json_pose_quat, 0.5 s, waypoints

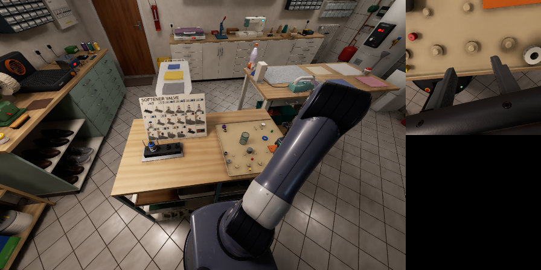R 382 -352 114, 0 1 -100, 17 -98 -1, 50. Base. Head -8 49. Camera 18 141 754, 65 -10 -75, -15 -99 0
{"arm": {"position": [0.382, -0.352, 0.114], "rotation": [0.006, -0.996, -0.087, 0.000], "gripper": 0.050}, "base": [0.000, 0.000, 0.000], "head": [-0.146, 0.850]}

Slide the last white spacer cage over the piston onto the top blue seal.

{"arm": {"position": [0.356, -0.465, 0.079], "rotation": [0.002, -0.999, -0.042, 0.001]}, "head": [-0.148, 0.850]}
